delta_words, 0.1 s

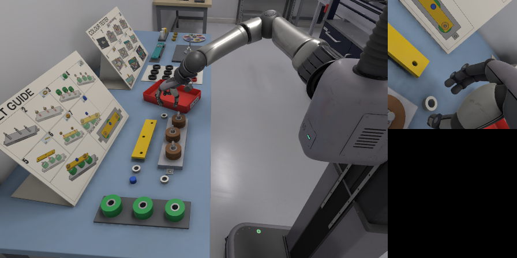R -83 513 759, 0 100 0, -98 0 22, 41, tips 12 13 105, 20 66 105, 5 66 105, -9 35 51. Base. Camera 1396, 2 64 77, 100 -3 0

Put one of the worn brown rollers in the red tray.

R right 34 up 20 near 38 ccw 2 open 27t500487500i500513500m500513500r501499504
